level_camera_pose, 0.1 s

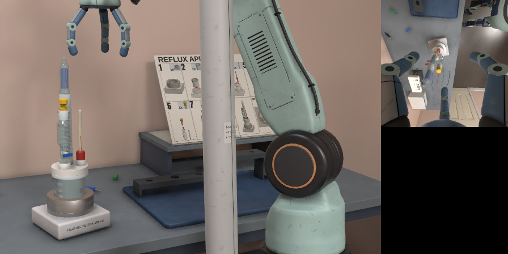R -201 92 1240, 0 100 0, 1 0 -100, 109, tips 0 -63 147, 54 31 147, -54 32 147. Base. Camera 1403, 1 21 98, 100 -3 0
R450523560500600500501500400109t500500500i500500500m500500500 B500500500

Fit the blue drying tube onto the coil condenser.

R459523563501600500500500400119t500496500i503502500m496502500
